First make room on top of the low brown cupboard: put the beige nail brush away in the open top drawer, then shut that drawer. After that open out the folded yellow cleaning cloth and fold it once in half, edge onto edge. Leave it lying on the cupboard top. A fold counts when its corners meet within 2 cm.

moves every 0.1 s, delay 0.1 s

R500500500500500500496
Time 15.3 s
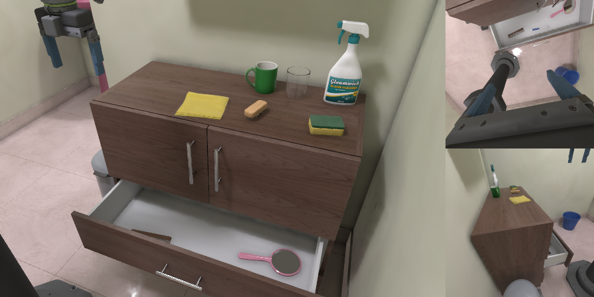C537 R417574425500600500593500464110

R513505505501501499500
R532511514504502497492
R546516520505503497500
R548517520505504496493
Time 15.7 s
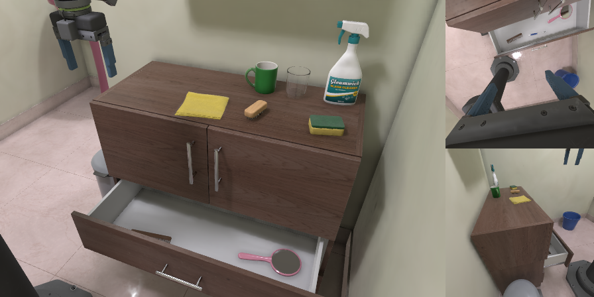C537 R429578430503600504592499461102

R549518521506504496500
R548516521506504496496
R549517521506503496500
R549517521506503496496
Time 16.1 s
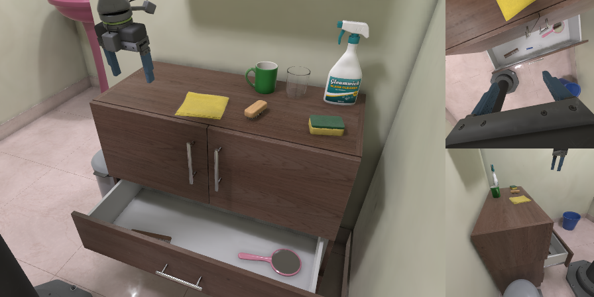C537 R449585439508599512590498456093

R550517521506504496500
R548516520506504496496
R549517521506503496500
R549517521506503496496
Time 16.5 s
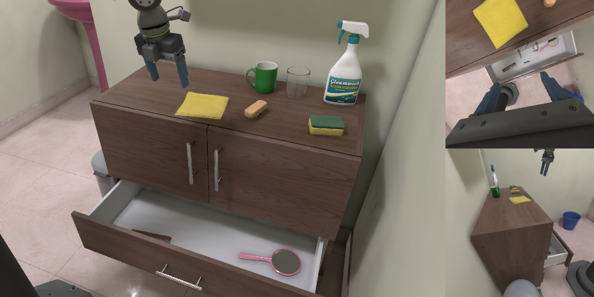C537 R471593448514597520587498451085

R549516521506504496500
R548516521506504496495
R549517521506504496500
R549517521507503496496
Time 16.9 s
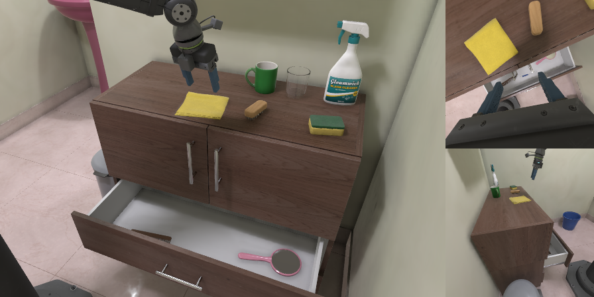C537 R492600456520594527584498446076

R549517521507503496500
R550516521507504496496
R548516521506504497500
R549516521506503497500
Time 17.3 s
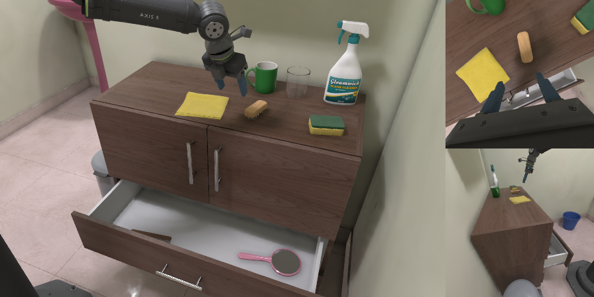C537 R513607465525591534581499442068

R536512516505502497500
R517505507503501498500
hold
hold
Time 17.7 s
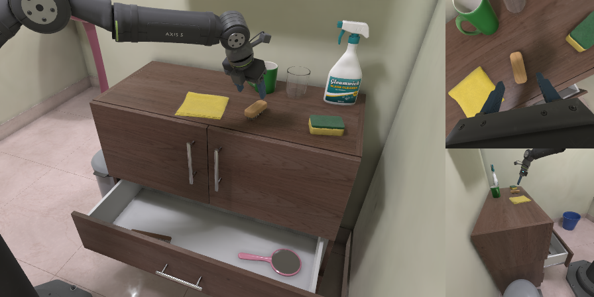C537 R522610469528588537580500440068

R500503501
R503516505
R505530510
R506535512
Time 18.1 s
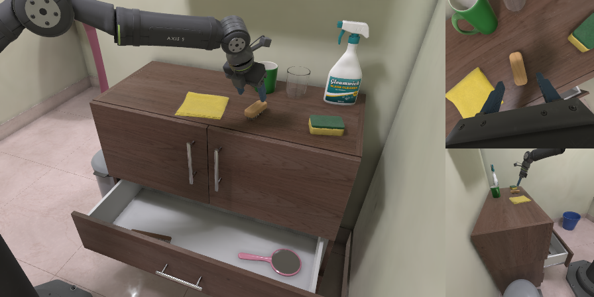C537 R523617471528588538580500440068

R506533512
R506528510
R506520508
R504511505
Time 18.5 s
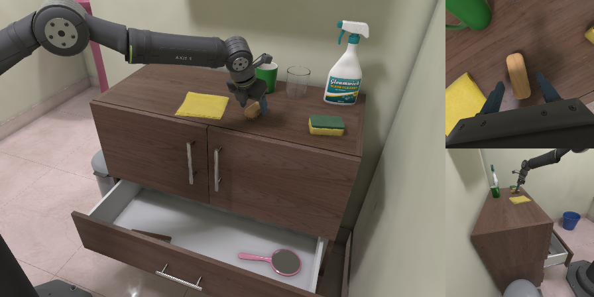C537 R526629476528588538580500440068

hold
hold
R500500499500500499460
R500500500500500499460
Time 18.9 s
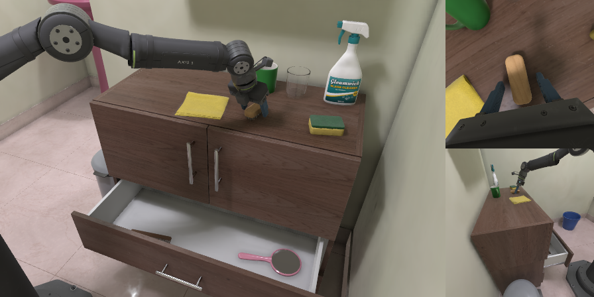C537 R526629476528588538580500440068

R500500500500500500460
hold
hold
R500500500500500500473
